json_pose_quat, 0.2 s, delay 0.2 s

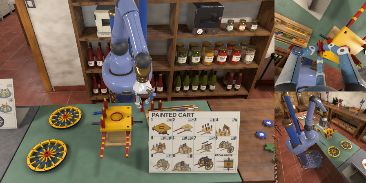R 445 121 230, 0 -3 -100, 2 -100 3, 15, tips 0 -13 145, 15 8 146, -14 7 146. Base. Camera 1284 89 937, -80 1 -60, 3 100 -2
{"arm": {"position": [0.445, 0.121, 0.230], "rotation": [0.014, 1.000, 0.008, 0.001], "gripper": 0.015, "thumb": [0.000, -0.013, 0.145], "index": [0.015, 0.008, 0.146], "middle": [-0.014, 0.007, 0.146]}, "base": [0.000, 0.000, 0.000]}

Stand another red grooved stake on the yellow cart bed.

{"arm": {"position": [0.517, 0.060, 0.242], "rotation": [0.020, 1.000, -0.008, 0.002], "gripper": 0.000, "thumb": [0.000, -0.010, 0.144], "index": [0.002, 0.006, 0.140], "middle": [-0.001, 0.004, 0.140]}}
